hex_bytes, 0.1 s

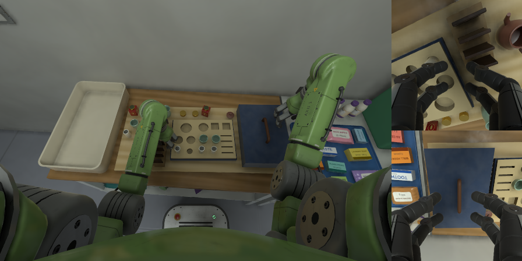R 351 585 350, 0 100 0, -100 0 0, 43, tips 18 -30 147, 18 30 147, -18 30 147, -18 -30 147. L -138 749 338, 2 100 3, -91 0 42, 26, tips 19 21 147, 18 -21 147, -18 -21 147, -18 21 146. Base. Head 0 62. Camera 865, 0 88 47, 100 0 0

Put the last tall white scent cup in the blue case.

7FD8057FF800800800A6D8008008008008008008008008008008008008259177FE8118198CBCAF800800800800800800800800800800800800800800800800800
